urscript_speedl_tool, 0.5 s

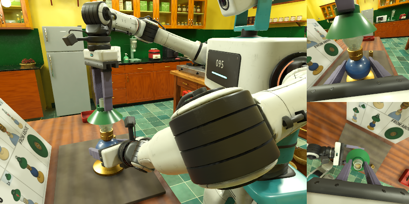R -155 199 589, 0 100 0, -63 0 78, 46. L -167 358 605, -57 34 75, 79 0 61, 85. Base. Camera 435, 0 31 95, 100 1 0

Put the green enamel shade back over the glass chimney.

speedl(in_tool([0.001, 0.001, 0.008, 0.00, 0.00, 0.00]), a=5) # right
rq_move(121) # right
speedl(in_tool([0.000, 0.000, 0.000, 0.00, 0.00, 0.00]), a=5) # left
rq_move(15) # left
set_base([0.000, 0.000, 0.000])
